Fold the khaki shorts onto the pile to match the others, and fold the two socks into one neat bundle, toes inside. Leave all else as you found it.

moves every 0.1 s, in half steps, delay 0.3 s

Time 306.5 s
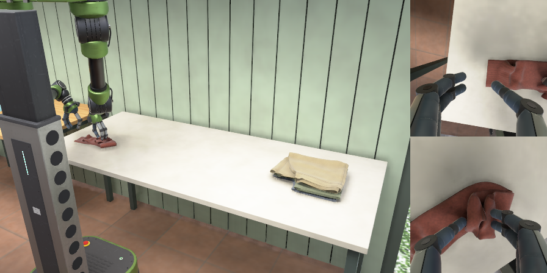C523 R346705731521596481570472434045t500468645i512531646m488531647e376628652 L301695751500600500594500465044t500531645i512470647m488471647e292634671

R496498500502500504500
R500498498
hold
hold
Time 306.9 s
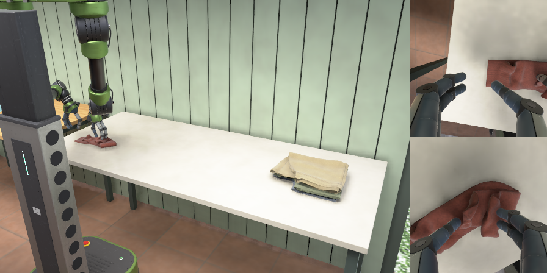C523 R344704733516598485571479433064t500459645i512540646m488540647e378629650 L301695752500600500594500465044t500531645i512470647m488471647e292634671

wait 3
R500498496500502500500t500497500i500502500m500502500
R502498494500504498500t500496500i500504500m500504500
R501496490500508498500t500494500i500506500m500506500
R503494488498512498500t500497500i500504500m500504500
R503494486498514498500t500492500i500508500m500508500
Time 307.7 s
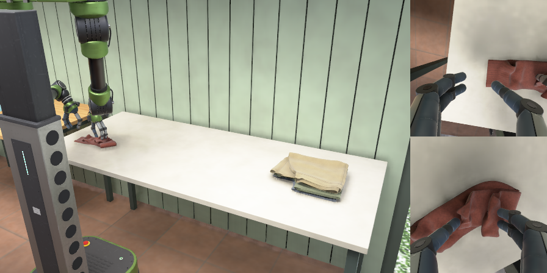C523 R344704733515598485571479433066t500458645i512541646m488541647e378629650 L301695752500600500594500465044t500531645i512470647m488471647e292634671

R505496488500514498500t500496500i500504500m500504500
R505498486502512500500t500490500i500510500m500510500
R505500486502510502500t500496500i500504500m500504500
R507502483504508504500t500490500i500510500m500510500
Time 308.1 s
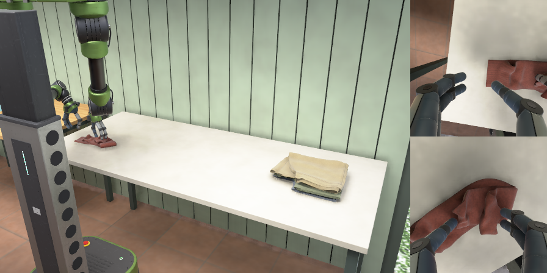C523 R344704731515597484566478429078t500452645i512547647m488547647e378629648 L301695751500600500594500465044t500531645i512470647m488471647e292634671

R507504485506508506500t500496500i500504500m500504500
R507504487508506505500t500493500i500508500m500508500
R503506492506504506500t500495500
R502508494506502506500
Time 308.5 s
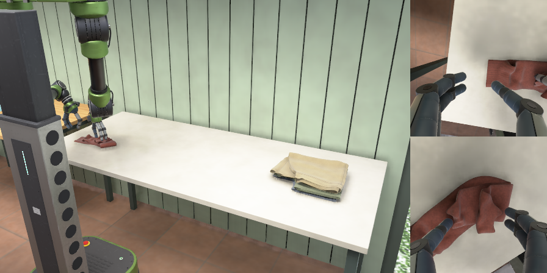C523 R345704729514598484562479424095t500443646i512555647m488555647e379630645 L301695752500600500594500465044t500531645i512470647m488471647e292634671

R502512496506500504500t500499500i500501500m500501500
R502512496504500504500
R502508498
R502504498502500502500
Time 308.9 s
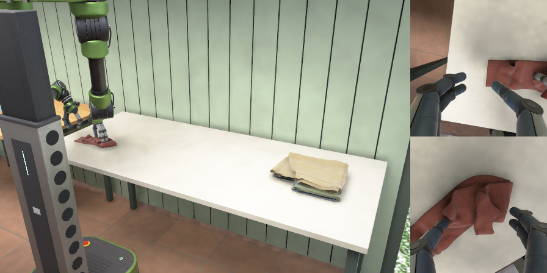C523 R346705728510599487560484422110t500436646i512563647m488563647e381631641 L301695751500600500594500465044t500531645i512470647m488471647e292634671

hold
R500500498
hold
hold
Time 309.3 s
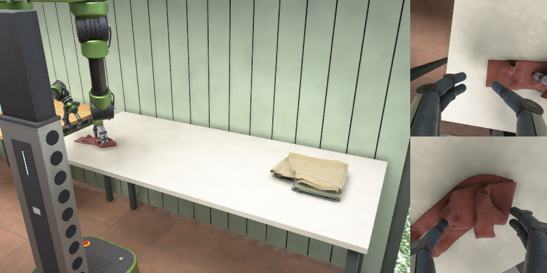C523 R346707728508599489560487421110t500436646i512563647m488563647e381632640 L301695752500600500594500465044t500531645i512470647m488471647e292634671

R500500498
R500502498
R502506498
R502508498
R502508498
R502506498
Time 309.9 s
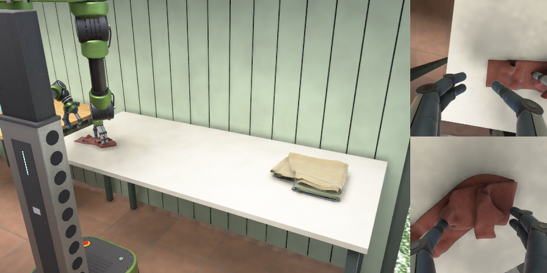C523 R346707728508599490560487421110t500436646i512563647m488563647e381632640 L301695752500600500594500465044t500531645i512470647m488471647e292634671

R502506498
hold
hold
R502498498
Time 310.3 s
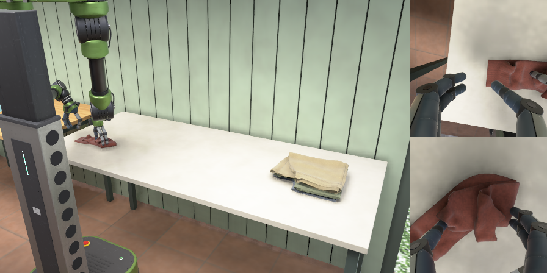C523 R346709728508599490560487421110t500436646i512563647m488563647e381632640 L301695751500600500594500465044t500531645i512470647m488471647e292634671

hold
hold
R500500498
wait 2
R498500500t500504500i500496500m500496500
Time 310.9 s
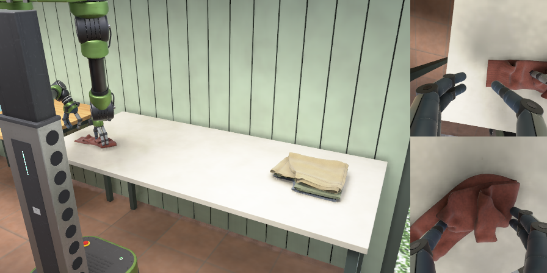C523 R346709728508599490560487421110t500436646i512563647m488563647e381632640 L301695752500600500594500465044t500531645i512470647m488471647e292634671

R496500502498500498500t500505500i500492500m500492500
R494500506t500505500i500496500m500496500
R495502508t500508500i500493500m500493500
R493502509498500498500i500496500m500496500
R493500509496500498500t500508500i500492500m500493500
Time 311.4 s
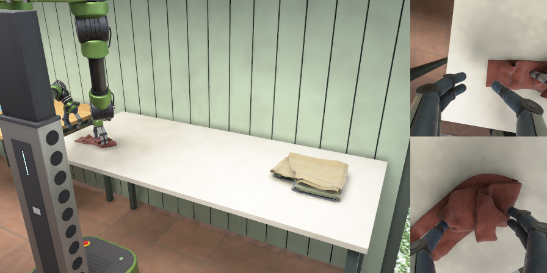C523 R346709729508599490560487421101t500439645i512558647m488558647e381632641 L301695751500600500594500465044t500531645i512470647m488471647e292634671

R491498509494500494500t500502500i500499500m500500499
R491498509491500493500t500508500i500495500m500495500
R491498511489500491500t500504500i500497500m500497500
R491498511485500489500t500510500i500489500m500489500
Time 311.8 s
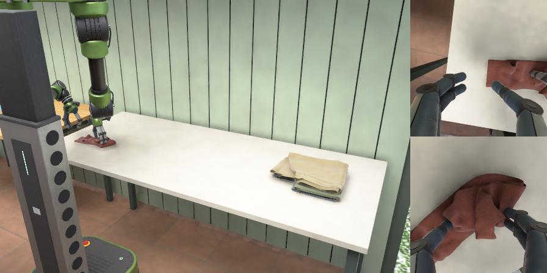C523 R344709731509599488560485422087t500447645i512552647m488552647e379631644 L301695751500600500594500465044t500531645i512470647m488471647e292634671

R491498511483500487500t500512500i500488500m500488500
R493498511481500485500t500513500i500488500m500488500
R493498511479500483500t500507500i500488500m500488500
R493500511479500483500t500507501i500488500m500488500
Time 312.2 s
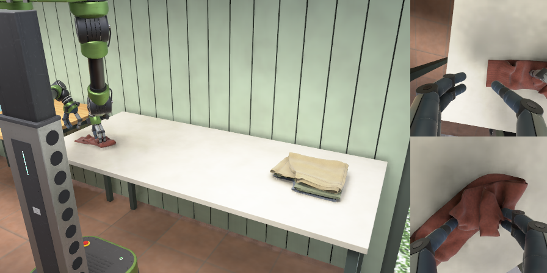C523 R342708733514597482559477423072t500456645i512545647m488545647e376628650 L301695751500600500594500465044t500531645i512470647m488471647e292634671

R491500511479500485500i500490500m500490500
R491502511483500487500t500507501i500492500m500493500
R493504509485500489500i500494500m500495500
R494502506487500491500t500505500i500495500m500495500
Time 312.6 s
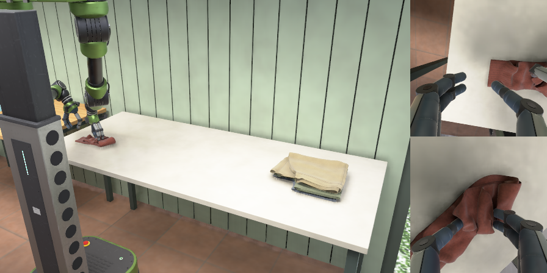C523 R341708735523593470556462427045t500468645i512531647m488531647e371622662 L301695751500600500594500465044t500531645i512470647m488471647e292634671

R496502502t500505499i500495499m500495499
Rt500511496i500490497m500490497
Rt500502499i500497499m500498499
Rt500496502i500502501m500501501
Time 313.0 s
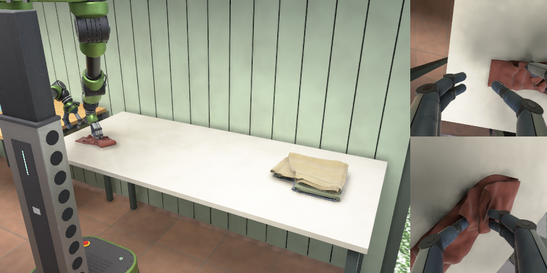C523 R339708737529588462554452430030t500477645i512524647m488524647e365613674 L301695752500600500594500465044t500531645i512470647m488471647e292634671

hold
hold
hold
hold
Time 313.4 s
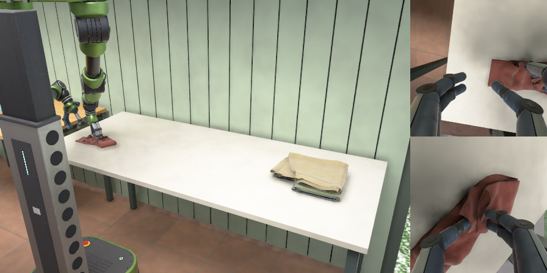C523 R339708737530587461553451431024t500479645i512520646m488521646e364611676 L301695751500600500594500465044t500531645i512470647m488471647e292635671

R500498498502500502500t500497501m500501500
R502498496506500504500t500495501i500502500m500502500
R502494496511500507500t500494501
R504488494515500509500t500493501i500503500m500503500
R502482494517500513500t500493500
R502474494519500515500t500493500i500504500m500504500
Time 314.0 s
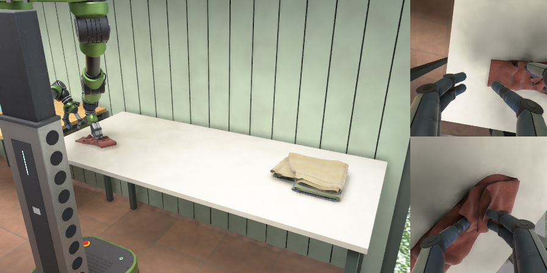C523 R339708737529588463554453430027t500478645i512522647m488522647e364613674 L301695752500600500594500465044t500531645i512470647m488471647e292634671

R502466494521500517500t500498500
R503458492521500517500t500498500i500505500m500505500
R511456485521500517500m500504500
R522456476521500515500t500498500i500504500m500504500
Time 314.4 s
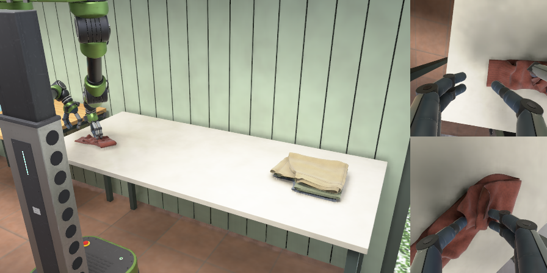C523 R339706737522593471557464426038t500470646i512525647m488525647e369621664 L301695751500600500594500465044t500531645i512470647m488471647e292635671

R534458464521500515500t500497500i500504500m500504500
R543460455521500515500
R549466449517500515500
R552472446515500513500
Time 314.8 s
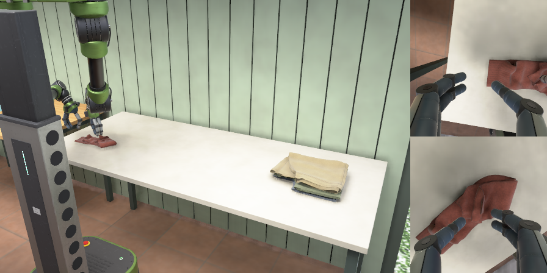C523 R341698735513598484560480422045t500468646i512530647m488530647e376628651 L301695752500600500594500465044t500531645i512470647m488471647e292634671

R550478446513500509500
R545482451509500507500
R535488461506500504500
R524492472
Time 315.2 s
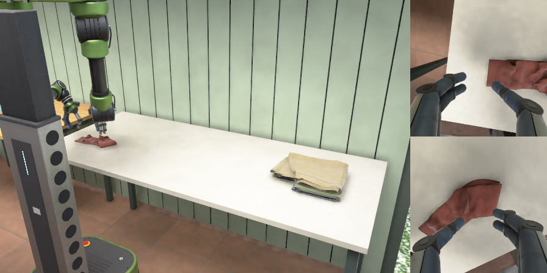C523 R347693729505600494561493421050t500466646i512533647m488533647e384633634 L301695751500600500594500465044t500531645i512470647m488471647e292634671

R515496483
hold
R502500496500500500500
hold
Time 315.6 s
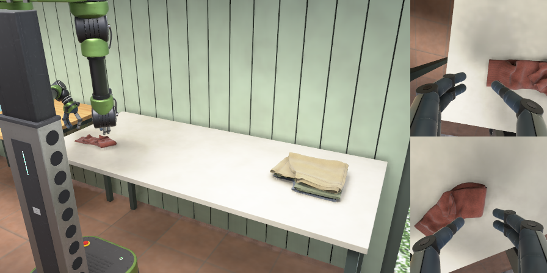C523 R355690721500600500561500421050t500466646i512533647m488533647e388634623 L301695751500600500594500465044t500531645i512470647m488471647e292634671

hold
R510496493500502500500 L504498496
R521492487 L508500493
R539488479500504500500 L511500491500498500500
R552484474500506502500 L515500491i500501500m500501500
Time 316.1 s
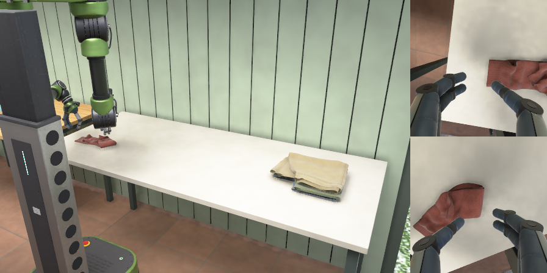C523 R356690720500600500561500421050t500466646i512533647m488533647e388634622 L301695752500600500594500465044t500531645i512470647m488471647e292634671

R568480467500508502500 L521500489t500499500m500501500
R578480463500510500500 L525500486500498500500
R583480458500508500500 L525502486500498498500t500499500
R583482458500508498500 L525506486500496498500i500501500m500501500
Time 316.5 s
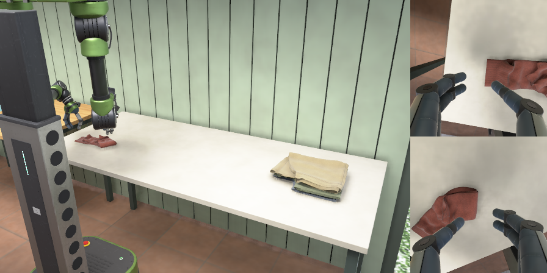C523 R361688717500600500559500419050t500466646i512533647m488533647e389634618 L303695751500600500594500466044t500531645i512470647m488471647e292634670

R583486456500508500500 L525508486t500499500
R583490454500508498500 L525510488500498498500
R585492452500508498500 L521512489500498498500t500496499i500503499m500503499
R585492454500506498500 L519514489498498498500t500499500i500501500m500501500
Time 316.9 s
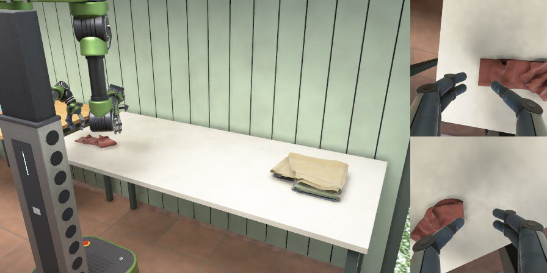C523 R375684711499600500555501416050t500466646i512533647m488533647e389634610 L307696749501600500594499467042t500530645i512471647m488472647e292634668

R585492454498506500500 L517518491t500497499i500503499m500503499
R583494454498506500500 L514522493500498498500t500501500i500500501m500500501
R583494454500506498500 L512524495500498496500t500500501m500499500
R581496454500506498500 L508524495
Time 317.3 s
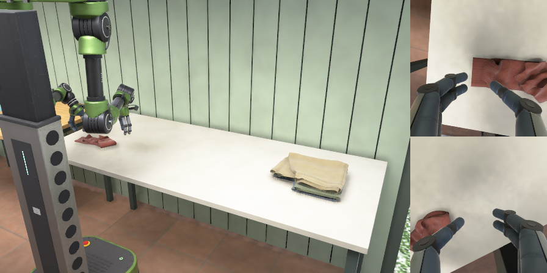C523 R391683703499600501551501414050t500466646i512533647m488533647e386633602 L312698747501600499595499468038t500528645i512473646m488473646e291634667

R575496457 L506522496
R566498461 L504520496500500498500i500501499m500501500
R550498470500502498500 L502516498m500501500
R537498477 L502512498
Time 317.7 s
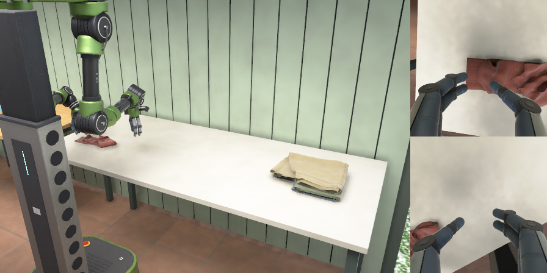C523 R405682695499600501548501412050t500466646i512533647m488533647e381632600 L314702746503600499595497469038t500528646i512473647m488473646e291634667

L500506498
R510498493
R502498498
hold
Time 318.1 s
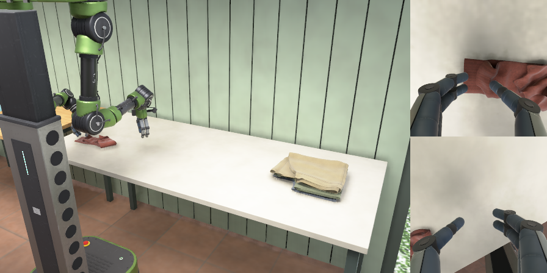C523 R415682690499600501547501411050t500466646i512533647m488533647e377632601 L315705746504600498595496469037t500528646i512474646m488474646e291634668

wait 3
L500502498
L500506498
L500508498
L500510498
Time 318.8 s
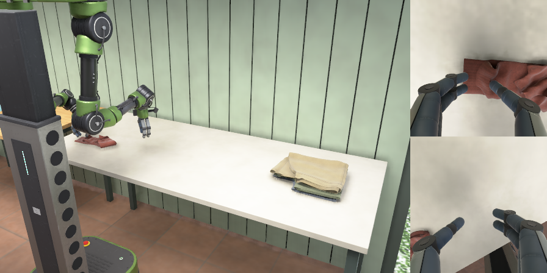C523 R417681689500600500546500411050t500466646i512533647m488533647e377632602 L315706746504600499595496469037t500528646i512474646m488474646e291634667

L500512498
L500512498
L500510500
L498510498
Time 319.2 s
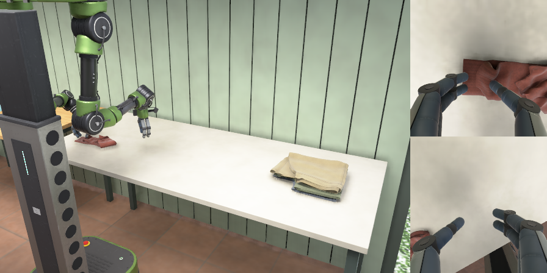C523 R417681689500600500546500411050t500466646i512533647m488533647e377632602 L315707746504600499595496469037t500528646i512474646m488474646e291634668

L498510498
L498510498
L498508500
L498510500
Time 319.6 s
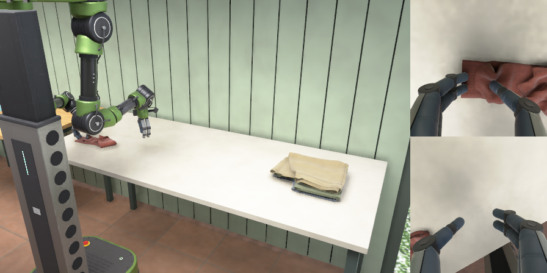C523 R417681689500600500546500411050t500466646i512533647m488533647e377632602 L315710746504600499595496469037t500528646i512474646m488474646e291634668

L500498498t500499499
Li500499501m500499501
hold
hold
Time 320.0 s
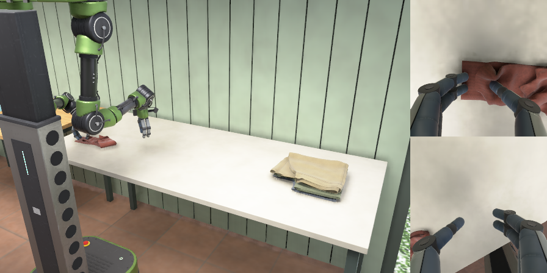C523 R417681689500600500546500411050t500466646i512533647m488533647e377632602 L314711746504600499595496469037t500528646i512474646m488474646e291634669

hold
hold
L498500498
L498502498t500500501
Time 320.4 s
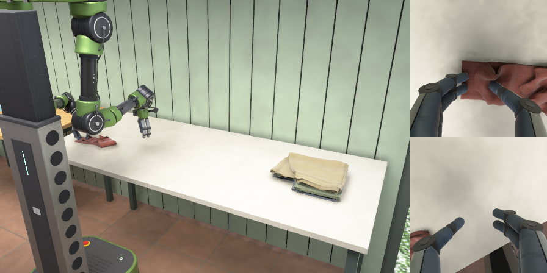C523 R417681689500600500546500411050t500466646i512533647m488533647e377632602 L315710746504600499595496469036t500527645i512474647m488474647e291634668

L498504498t500501501m500499500
hold
L500504498
Lm500499500
Lt500498500i500502500m500501500
L502504498t500494498i500504499m500504499
L504504498t500497500i500502500m500501500
L504504496t500490497i500507498m500507498
L504504496t500500501i500500501m500500501
L504504496t500494498i500505499m500505499
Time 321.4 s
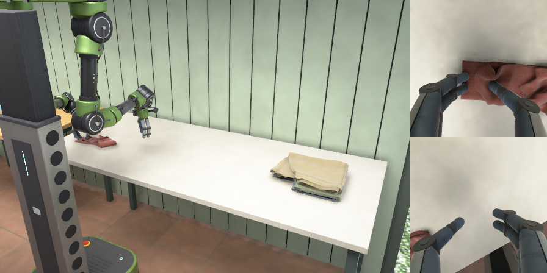C523 R417681689500600500546500411050t500466646i512533647m488533647e377632602 L315711746504600499595496469034t500526645i512475646m488475646e291634668

L506502498t500486495i500512497m500512497
L506504498t500477489i500520493m500519493
L506502498t500481491i500517494m500517494
L504502498t500489496m500511497
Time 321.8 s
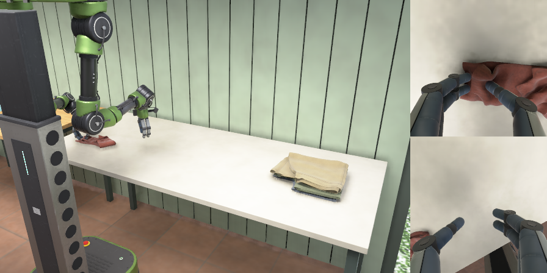C523 R417681689500600500546500411050t500466646i512533647m488533647e377632602 L315711746504600499595496469025t500521644i512478646m488478646e291634668

L504502496i500509497
L504502496
L506502496t500488495i500511496m500512496
L506504496
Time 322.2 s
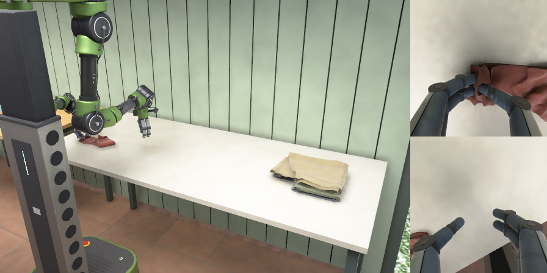C523 R417681689500600500546500411050t500466646i512533647m488533647e377632602 L316711745504600499595496469000t500507639i512491642m488490643e291634668

L506504496t500487494i500513495m500513495
L506504496
Lt500486493
L504504496i500513495m500513495
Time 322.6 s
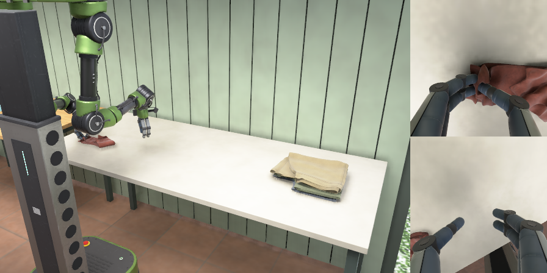C523 R417681689500600500546500411050t500466646i512533647m488533647e377632602 L317711745504600499595496469000t500506640i512491643m488490644e291634668

L504504496
Li500514494m500514494
hold
hold
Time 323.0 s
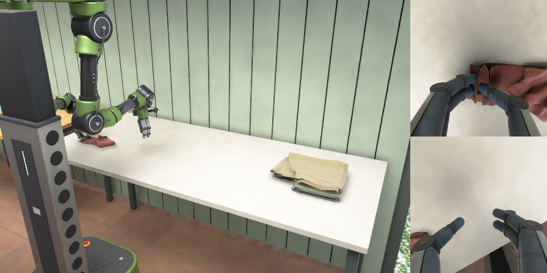C523 R417681689500600500546500411050t500466646i512533647m488533647e377632602 L318711745504600499595496469000t500506640i512491644m488491644e291634668

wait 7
L502496496500500502500
L502488496502500504500
L504480496503500508500
L504472496505500510500t500485492m500514494
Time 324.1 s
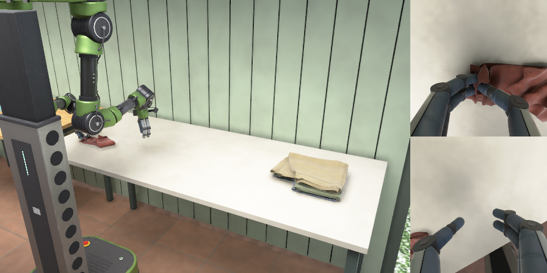C523 R417681689500600500546500411050t500466646i512533647m488533647e377632602 L318711745504600499595496469000t500506640i512491644m488491644e291634668

L506472494505500512500
L506474494507500510500
L506480496507500510500i500514494
L504486496505500508500
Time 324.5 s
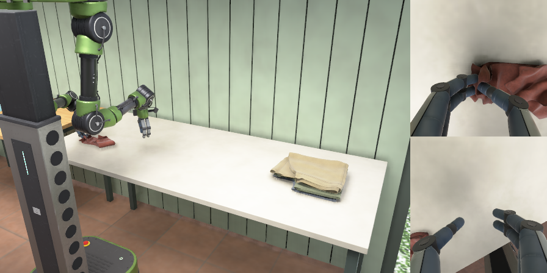C523 R417681689500600500546500411050t500466646i512533647m488533647e377632602 L319708744499600501595501469000t500506641i512492644m488491644e291634666

hold
hold
Lm500514494
hold
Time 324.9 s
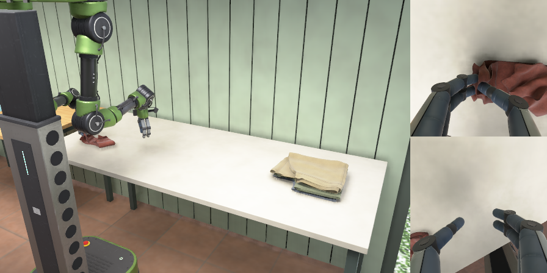C523 R417681689500600500546500411050t500466646i512533647m488533647e377632602 L320705744493600504595508469000t500506641i512492644m488492644e290634664

hold
L500498498502500500500t500484492
hold
L504494496502500502500
L508488495502500506500i500515493m500515493
L514480493507500510500
L520472493509500513500
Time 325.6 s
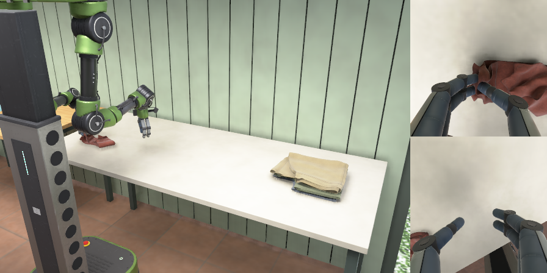C523 R417681689500600500546500411050t500466646i512533647m488533647e377632602 L320705744493600504595508469000t500506641i512492644m488492644e290634663

L525468490511502517500
L529466488511502519500
L533466486511502521500
L535468486511502521500
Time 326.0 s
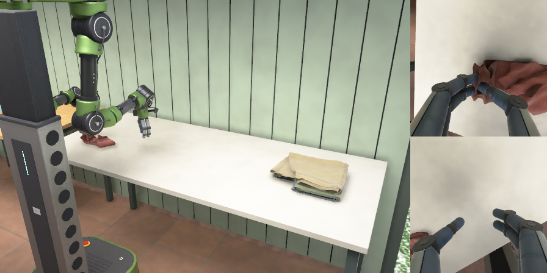C523 R417681689500600500546500411050t500466646i512533647m488533647e377632602 L322702743488599507594514470000t500506641i512492644m488492644e289634662

L537472485511504521500
L539478483511506521500
L539488481511506521500
L539496479509504521500
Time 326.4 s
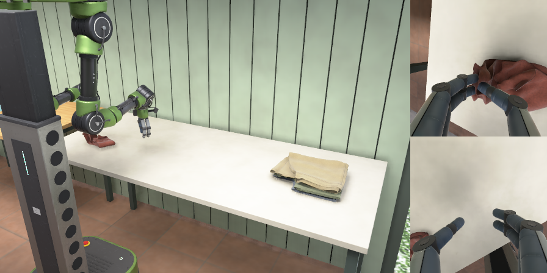C523 R417681689500600500546500411050t500466646i512533647m488533647e377632602 L327696741475596514591528470000t500505641i512492645m488492644e286634661

L539500479509504521500
L539502479509504521500
L537506479509506519500
L533508480507504518500
